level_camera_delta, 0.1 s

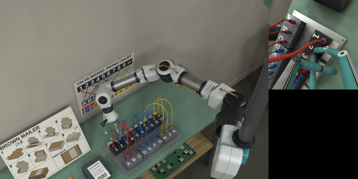R -115 1483 962, 23 92 -32, -55 39 73, 35, tips 0 53 155, 8 4 201, -9 4 201. Base. Camera 1565, -1 74 67, 100 2 0

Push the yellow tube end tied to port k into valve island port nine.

R501507501500500500498t500500500i499500498m503500498
